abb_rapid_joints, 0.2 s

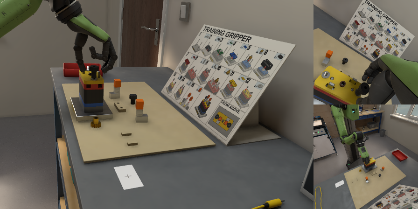R joints 20 12 106 -91 18, 564 -247 153, 0 0 -100, 95 -32 0, 40, tips 15 19 124, 23 74 126, 6 75 125, -10 40 66. Torso joints 817. Base. Camera 248 -919 340, 59 73 -36, 80 -60 9
MoveAbsJ [20.1,11.5,105.6,-90.6,18.3], vmax, fine, tool0;
g_MoveTo 40.5;
Set_thumb [15.0,19.0,124.2];
Set_index [23.2,74.4,125.5];
Set_middle [6.3,74.6,124.9];
Set_ring [-10.0,40.1,65.7];
Set_torso [816.5];
Set_base [0.0,0.0,0.0];

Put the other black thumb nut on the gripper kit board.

MoveAbsJ [20.3,11.4,105.3,-90.4,18.2], vmax, fine, tool0;
Set_thumb [15.1,18.7,124.2];
Set_ring [-10.0,40.0,65.8];
Set_base [-0.1,0.0,0.0];
